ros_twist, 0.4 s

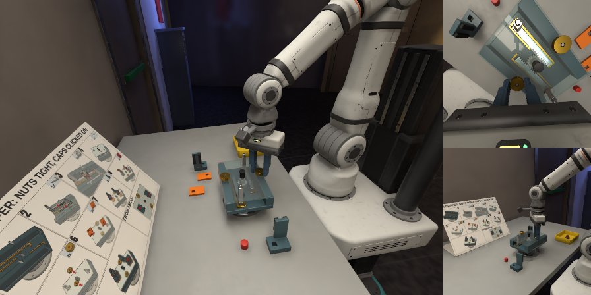R 328 49 113, 0 0 -100, 76 -65 0, 27. Base. Camera 481 508 474, -9 -86 -51, -99 14 -6

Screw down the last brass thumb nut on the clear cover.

twist: {linear: {x: 0.000, y: 0.000, z: 0.000}, angular: {x: -0.01, y: 0.00, z: -0.85}}
gripper: {position: 0.039}
cmd_vel: {linear: {x: 0.000, y: 0.000}, angular: {z: 0.000}}
